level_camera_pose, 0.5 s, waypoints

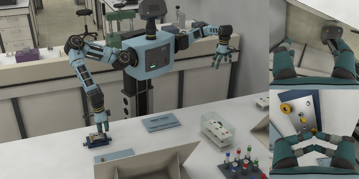R -196 936 1258, 14 99 1, -11 0 99, 5, tips 19 -10 108, 19 11 108, -19 6 107, -19 -5 108. L 536 777 1733, 0 100 0, -81 0 -59, 112, tips 19 66 131, 19 -66 131, -19 -66 131, -19 66 131. Base. Camera 988, -2 48 88, 100 4 0
R451734565514599501489500599005t500500500i500500500m500500500r500500500 L634694683500600500419500441112t500500500i500500500m500500500r500500500 B500500500

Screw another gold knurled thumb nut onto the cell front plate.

R447734559504599487594500534000t500505497i500493495m500494496r500506496
